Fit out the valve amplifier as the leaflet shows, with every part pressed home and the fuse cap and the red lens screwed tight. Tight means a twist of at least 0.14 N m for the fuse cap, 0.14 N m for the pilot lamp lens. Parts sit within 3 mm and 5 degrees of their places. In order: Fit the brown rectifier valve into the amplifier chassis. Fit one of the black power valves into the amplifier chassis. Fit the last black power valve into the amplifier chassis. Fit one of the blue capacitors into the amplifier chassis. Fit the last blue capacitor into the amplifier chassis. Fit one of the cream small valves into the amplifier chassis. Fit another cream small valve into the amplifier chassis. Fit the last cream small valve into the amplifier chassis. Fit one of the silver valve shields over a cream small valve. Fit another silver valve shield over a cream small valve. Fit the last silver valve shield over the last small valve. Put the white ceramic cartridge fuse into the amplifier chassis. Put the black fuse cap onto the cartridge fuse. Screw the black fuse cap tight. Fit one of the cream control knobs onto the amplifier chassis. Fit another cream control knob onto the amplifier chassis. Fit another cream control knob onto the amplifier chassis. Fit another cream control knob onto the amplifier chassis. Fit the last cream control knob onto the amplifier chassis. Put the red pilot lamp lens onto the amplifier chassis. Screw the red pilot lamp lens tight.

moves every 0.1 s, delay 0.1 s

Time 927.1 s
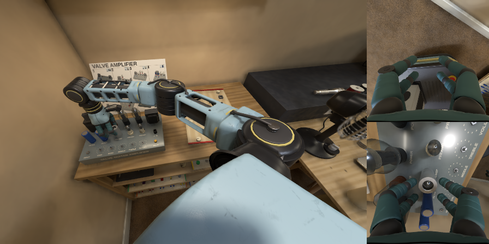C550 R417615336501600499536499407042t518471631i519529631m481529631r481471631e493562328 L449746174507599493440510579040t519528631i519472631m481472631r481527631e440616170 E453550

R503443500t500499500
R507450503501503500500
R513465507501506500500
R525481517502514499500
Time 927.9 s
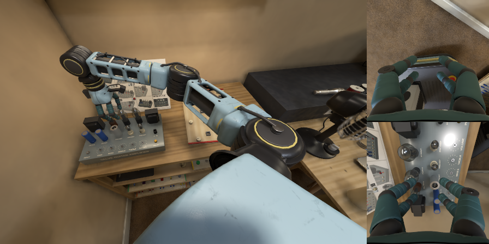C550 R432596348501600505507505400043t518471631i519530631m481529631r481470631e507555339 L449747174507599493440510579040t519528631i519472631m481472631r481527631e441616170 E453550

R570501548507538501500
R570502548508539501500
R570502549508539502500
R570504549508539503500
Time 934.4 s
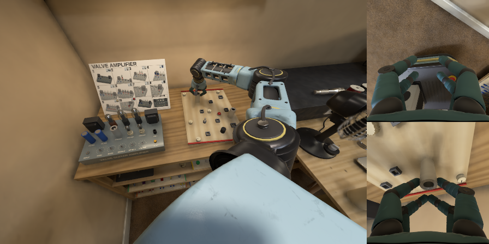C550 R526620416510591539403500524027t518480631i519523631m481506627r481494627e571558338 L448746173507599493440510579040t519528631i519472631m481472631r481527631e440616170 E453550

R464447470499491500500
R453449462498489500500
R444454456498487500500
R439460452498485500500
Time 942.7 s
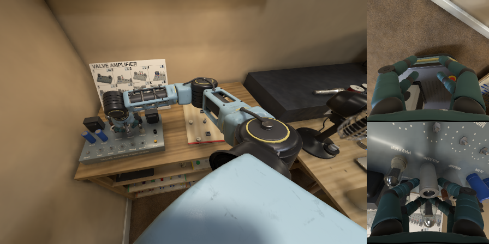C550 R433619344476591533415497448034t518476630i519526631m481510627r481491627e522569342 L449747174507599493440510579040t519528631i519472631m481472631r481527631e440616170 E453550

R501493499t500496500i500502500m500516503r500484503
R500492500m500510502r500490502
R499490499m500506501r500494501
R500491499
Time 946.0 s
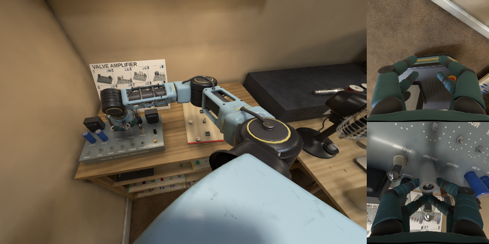C550 R433617345477592533415497448027t517479630i519523631m481506626r481494626e520568343 L448747174507600493440510579040t519528631i519472631m481472631r481527631e440616171 E453550

Rt500495500i500505500m500505500r500495500
R501497499t501492501i500507500m500515503r500485503
Rt501492501i500505500m500517504r500483504
Rt501497501i500502500m500516504r500484504
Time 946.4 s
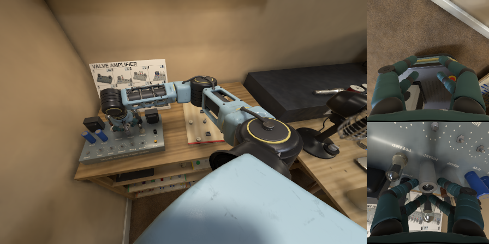C550 R433617344477592533415497448039t518472630i519528631m481514628r481486628e521568342 L449747174507599493440510579040t519528631i519472631m481472631r481527631e440616171 E453550

Rr500490502
Rt500502500i500499500m500506501r500494501
R501494500t500501500i500501500m500504501r500496501
R501482500t500499500
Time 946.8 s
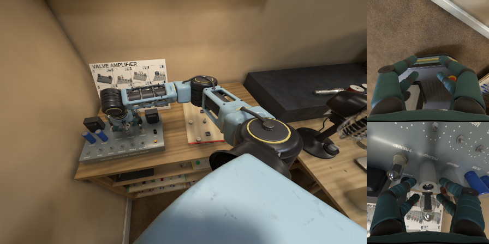C550 R433617344477592533415497448042t518471631i519529631m481527631r481473631e521568342 L449747174507599493440510579040t519528631i519472631m481472631r481527631e440616171 E453550

R503472500500501500500t500499500i500501500m500502500r500498500
R507468501499503501500
R518471503497508502500m500501500r500499500
R532475507495514503500
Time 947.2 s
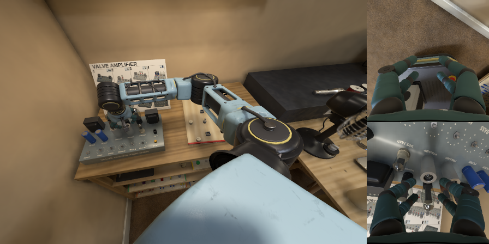C550 R434609344477592533414496449043t518470631i519530631m481529631r481471631e522565344 L449747174507599493440510579040t519528631i519472631m481472631r481527631e440616171 E453550

R549480512492521505500
R564484516489528506500
R575487518487533507500e569492504
R581490519487536506500
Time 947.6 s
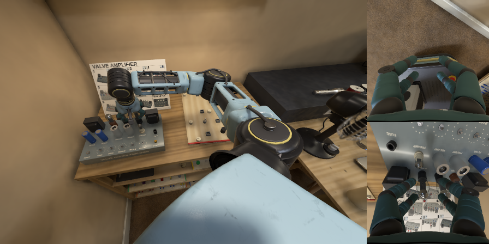C550 R450602348478593530405487472043t518470631i519530631m481529631r481471631e539563346 L449747174507599493440510579040t519528631i519472631m481472631r481527631e440616171 E453550

R583493519487538506500
R584495519487538505500
R584497519487539504500
R584498519487539504500
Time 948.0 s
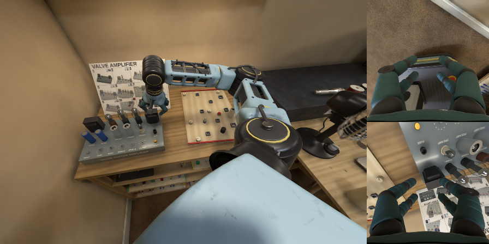C550 R476599355482595524404478515043t518470631i519530631m481529631r481471631e565558341 L449746174507600493440510579040t519528631i519472631m481472631r481527631e440616170 E453550

R584500519488539503500
R584501519489539503500
R584502519489539502500
R584502519490540502500e544476453
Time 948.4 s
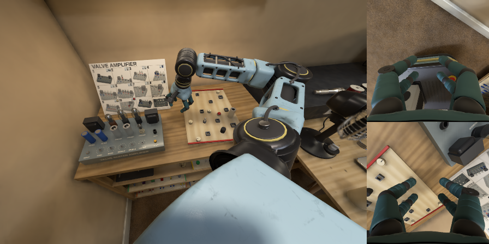C550 R504600361487598518421479558043t518470631i519530631m481529631r481471631e586549328 L448746174507600493440510579040t519528631i519472631m481472631r481527631e440616170 E453550

R583504519490540501500e536480455
R583505519491540501500e529485458
R582507519492539500500
R582509518492539499500
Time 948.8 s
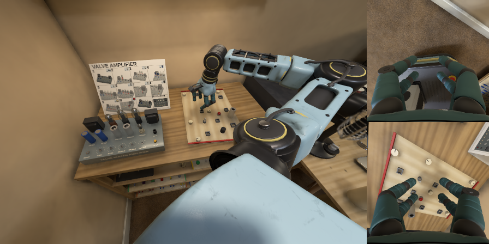C550 R531601368491599511456486589043t518470631i519530631m481529631r481471631e597544313 L448746174507600493440510579040t519528631i519472631m481472631r481527631e440616171 E453550

R581511518493539498500
R580513518493538498500
R575515517494536497500
R567517516495532497500
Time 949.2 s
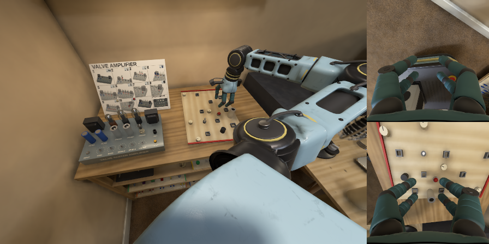C550 R558606374496600505498495600043t518470631i519530631m481529631r481471631e600541306 L448747174507600493440510579040t519528631i519472631m481472631r481527631e440616171 E453550

R556519513496527497500
R544521510497521497500
R531522507498515498500
R519524504499509498500e499508505
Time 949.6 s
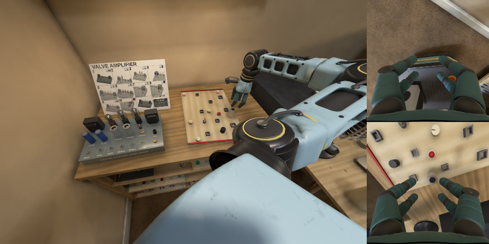C550 R576612378498600500528500596043t518470631i519530631m481529631r481471631e600541307 L448747174507600493440510579040t519528631i519472631m481472631r481527631e440616171 E453550

R510524502500505498500e499508505
R504521500e499506504
R501515500
R500508499
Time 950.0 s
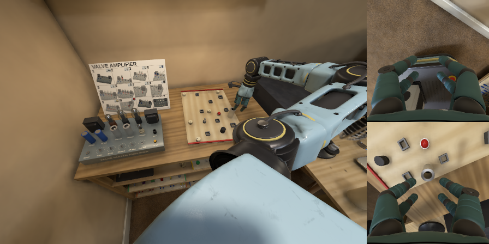C550 R580620379500600500534500594043t518470631i519530631m481529631r481471631e599543309 L448746174507600493440510579040t519528631i519472631m481472631r481527631e439616170 E453550

hold
hold
hold
hold
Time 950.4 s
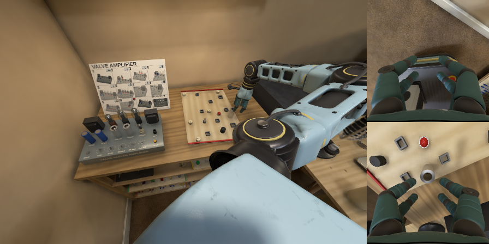C550 R580621379500600500534500594043t518470631i519530631m481529631r481471631e599543309 L448746174507600493440510579040t519528631i519472631m481472631r481527631e439616170 E453550

hold
R498499499
hold
R498500499
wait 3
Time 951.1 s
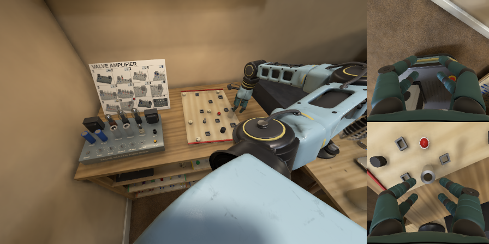C550 R580621379500600500534500594043t518470631i519530631m481529631r481471631e599543309 L448746174507600493440510579040t519528631i519472631m481472631r481527631e439616170 E453550

R499507499
R500515499
R500519500
R500518500
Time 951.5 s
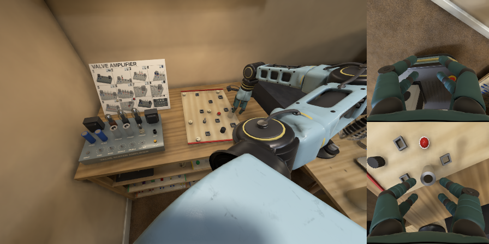C550 R580625379500600500534500594043t518470631i519530631m481529631r481471631e599543310 L448746174507600493440510579040t519528631i519472631m481472631r481527631e440616171 E453550

hold
R499505498
hold
hold
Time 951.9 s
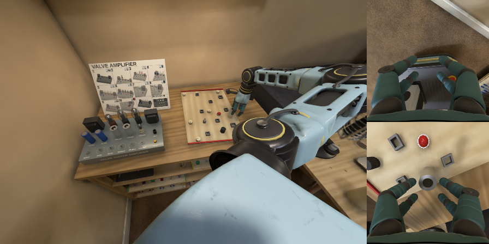C550 R580628379500600500534500594043t518470631i519530631m481529631r481471631e598544311 L448746174507600493440510579040t519528631i519472631m481472631r481527631e439616170 E453550

R500499499
hold
Rt500512500i500488500m500489500r500511500
Rt500503499i500495499m500495499r500505499
Rt500503500i500497500m500496500r500504500
Rt501500500i500501500m500495500r500505500
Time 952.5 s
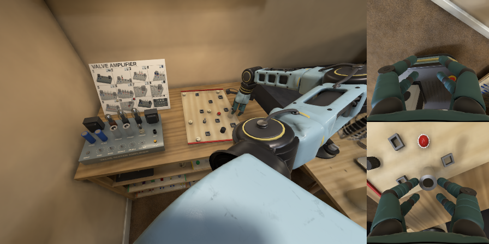C550 R580628379500600500534500594032t518476631i519524631m481524631r481476631e598544311 L448746174507600493440510579040t519528631i519472631m481472631r481527631e439616170 E453550

R499500500t500499500m500496500
Rt500499500m500496500
Rt500503499i500495499m500496499r500504499
Rt500509498i500488497m500490496r500510496
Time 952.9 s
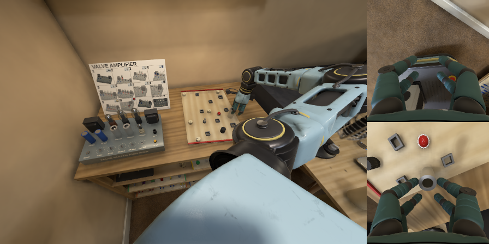C550 R580628379500600500534500594034t519475631i519525631m481520631r481481631e598544311 L448746174507600493440510579040t519528631i519472631m481472631r481527631e439616170 E453550

Rt500504500i500496500m500498500r500501500
Rt500501500i500497500m500498500r500502500
Rt500505498i500489497m500494498r500507498
R500499499t500510496i500482493m500486494r500515494
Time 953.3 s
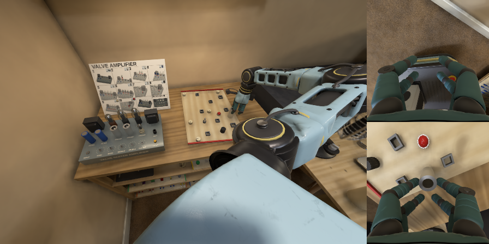C550 R580628379500600500534500594030t519477631i519523631m481516630r481484630e598544311 L448746174507600493440510579040t519528631i519472631m481472631r481527631e439616170 E453550

Rt500511496i500481493m500485494r500515493
Rt500512496i500481493m500488495r500511495
Rt500512497m500493497r500507497
hold
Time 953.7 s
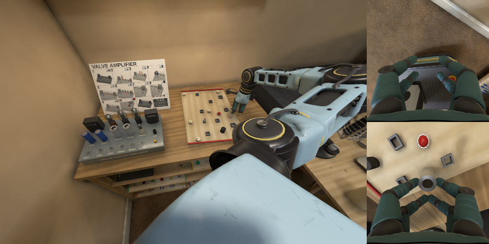C550 R580628379500600500534500594027t519478630i519521630m481506626r481494626e598544311 L448746174507600493440510579040t519528631i519472631m481472631r481527631e439616170 E453550

hold
hold
R497488498
R493477497
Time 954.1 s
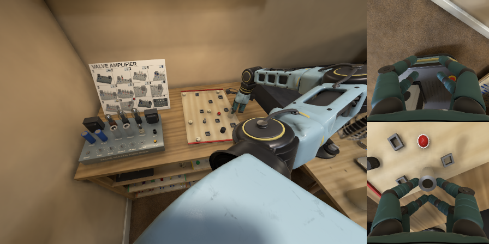C550 R580628379500600500534500594027t519478630i519521630m481506626r481494627e598544311 L448746174507600493440510579040t519528631i519472631m481472631r481527631e439616170 E453550

R482466494500499500500
R469461490
R452459486500498500500
R439461482500497501500
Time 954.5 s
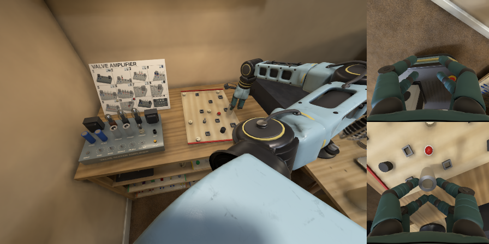C550 R571616377500600500533499594027t519478630i519521630m481506626r481494627e599541308 L448746174507600493440510579040t519528631i519472631m481472631r481527631e439616171 E453550

R429465479
R424469478499497501500
R422473477499496500500e487511526
R421476477499496500500
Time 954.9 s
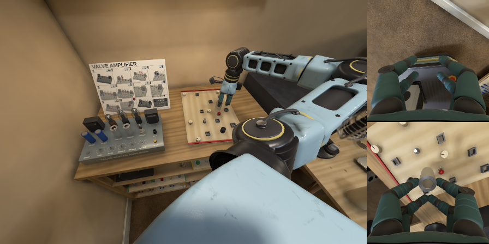C550 R548605370500600500530499596027t519478630i519521630m481506626r481494627e597542313 L448746174507600493440510579040t519528631i519472631m481472631r481527631e440616171 E453550

R420479477500496500500
R419481476500497501500
R419483476500496501500
R419485476499496501500
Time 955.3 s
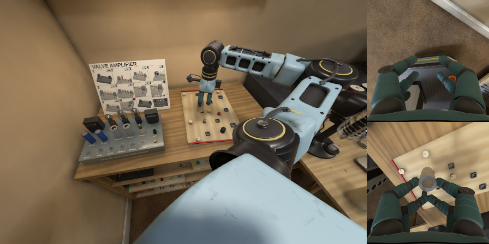C550 R521598363501600501525499597027t519478630i519521630m481506626r481494627e588548326 L448746174507599493440510579040t519528631i519472631m481472631r481527631e440616171 E453550

R419487476499496501500
R419488476500497501500
R419489476500497501500e429523536
R419490476500497501500e423516529
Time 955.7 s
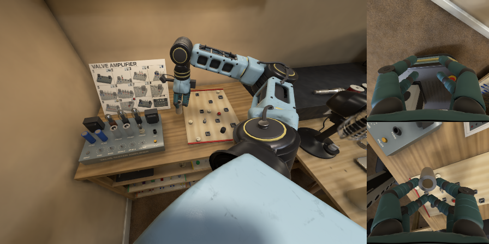C550 R495594355500600500522500598027t519478630i519521630m481506626r481494627e567557340 L448746174507599493440510579040t519528631i519472631m481472631r481527631e440616170 E453550

R420492476500496501500e423511521
R423494476500496501500e425501514
R431496478501496501500e433497507
R440498481501497501500e443491502
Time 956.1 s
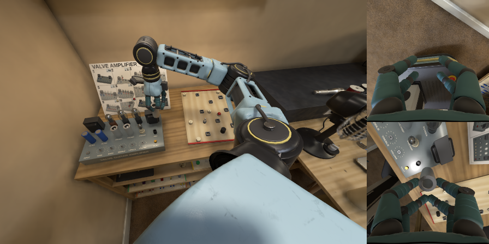C550 R469592348501600500518500598027t519478630i519521630m481506626r481494627e542559346 L449747174507599493440510579040t519528631i519472631m481472631r481527631e440616170 E453550

R452501485e455491499
R463504489500498501500e468491498
R476508493e478497497
R487512496
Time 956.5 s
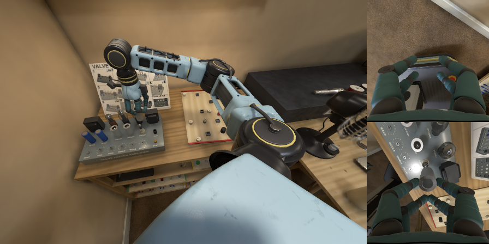C550 R455593344501600500515500599027t519478630i519521630m481506626r481494627e529556346 L449746174507599493440510579040t519528631i519472631m481472631r481527631e440616170 E453550

R495515498
R499516499
hold
R501505500
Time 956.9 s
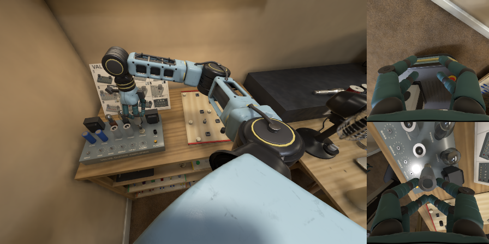C550 R453599343500600500515500599027t519478630i519521630m481506626r481494627e528559346 L449747174507599493440510579040t519528631i519472631m481472631r481527631e441616171 E453550

hold
R501501499
hold
hold
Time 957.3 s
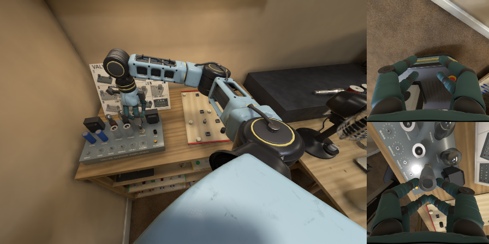C550 R453599343500600500515500599027t519478630i519521630m481506626r481494627e528559346 L449747174507599493440510579040t519528631i519472631m481472631r481527631e441616171 E453550

hold
hold
R502499500
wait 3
R501500499
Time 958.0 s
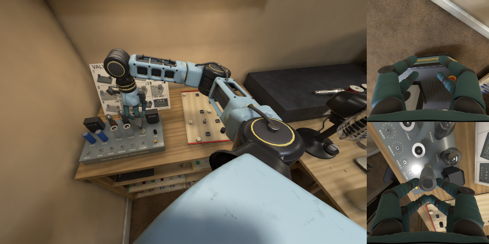C550 R454599343500600500515500599027t519478630i519521630m481506626r481494627e529559346 L449747174507599493440510579040t519528631i519472631m481472631r481527631e441616171 E453550

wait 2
R501501498501500500500
R501503497502500500500
R501508497
R501513498
R501518500
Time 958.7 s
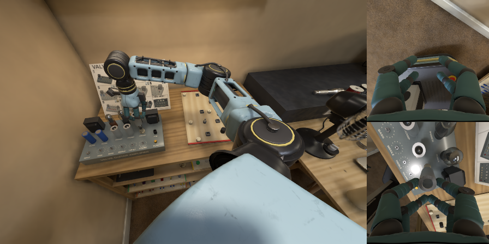C550 R454601343500600501515499599027t519478630i519521630m481506626r481494627e529560346 L449747174507599493440510579040t519528631i519472631m481472631r481527631e441616171 E453550

R501520500
R501522500
R501523500
R501521500
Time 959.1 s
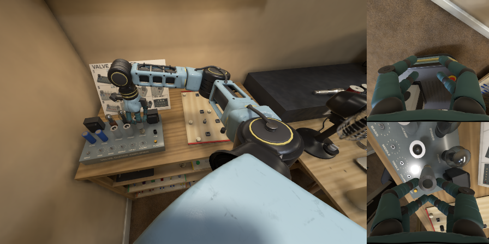C550 R454608343500600501515499599027t519478630i519521630m481506626r481494627e530563345 L449747174507599493440510579040t519528631i519472631m481472631r481527631e441616171 E453550

R501518499
R501513499
R501510499
R501509499
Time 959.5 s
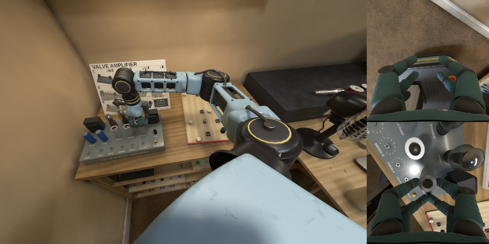C550 R454614343500600501515498599027t519478630i519521630m481506626r481494627e530565345 L449747174507599493440510579040t519528631i519472631m481472631r481527631e441616171 E453550

R501508499
hold
R501503500
hold
